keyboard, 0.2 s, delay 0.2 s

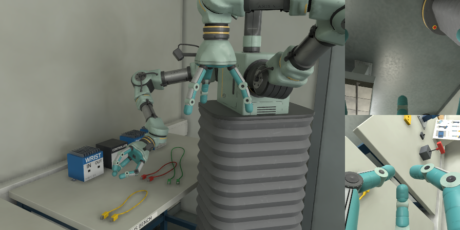R -191 453 1078, -57 41 -71, -81 -44 40, 24, tips 0 -20 147, 17 10 146, -17 10 146. L 98 143 749, 0 100 0, -19 0 98, 142, tips 0 82 147, 71 -41 147, -71 -41 147. Base. Camera 627, 0 22 98, 100 -1 0

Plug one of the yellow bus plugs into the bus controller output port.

R> d5 f11 w6 i2 l1
